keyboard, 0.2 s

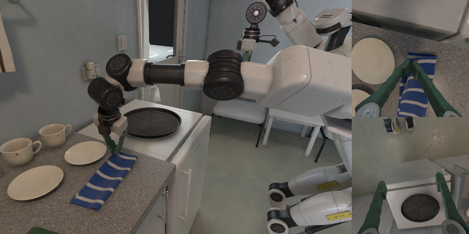R 297 232 856, 0 100 0, -41 0 -91, 124. L -202 445 611, -5 96 28, 93 14 -33, 1. Camera 1412, 2 45 89, 100 -4 0

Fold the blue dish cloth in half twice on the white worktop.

L> a1 f9 w3 z4
